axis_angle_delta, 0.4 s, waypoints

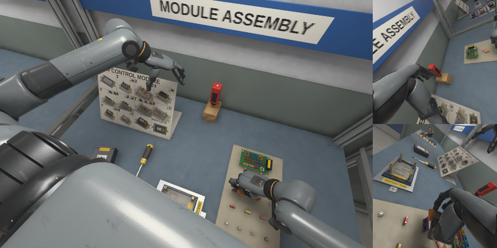R 344 -79 953, 0 1 -100, 26 97 1, 11, tips 17 27 107, 26 64 110, 6 45 64, -13 42 57. L 490 330 1190, 0 0 -100, -77 64 1, 96, tips 17 20 118, 29 -109 122, 6 -114 121, -19 -114 117. Base. Head 29 56. Camera 113 34 1619, 49 27 -83, 48 -88 0

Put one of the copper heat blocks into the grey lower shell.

right position: -8.2 12.5 0.7; rotation: 0.19 -0.43 0.88 1.3; gripper: 0.0; thumb: 0.0 0.5 -0.1; index: -0.1 -0.7 -0.3; middle: 0.0 0.0 0.1; ring: 0.0 0.0 0.0
left position: 0.0 0.0 0.0; gripper: 9.5; thumb: 0.0 0.0 -0.1; index: 0.0 -0.4 -0.3; ring: 0.0 0.1 0.1
base: 0.0 0.0 0.0
head: -0.1 0.0
